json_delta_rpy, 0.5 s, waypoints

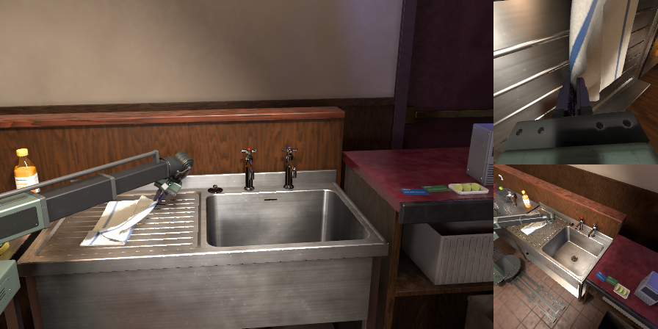R 662 -460 328, 2 57 -82, -3 82 57, 8. Base. Camera -963 -677 966, 95 -8 -30, -9 -100 -1

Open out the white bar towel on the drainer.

{"arm": {"position": {"x": 0.8, "y": -42.7, "z": -0.4}, "rotation": {"roll": -0.5, "pitch": -1.0, "yaw": -0.5}, "grip": 0.06}}
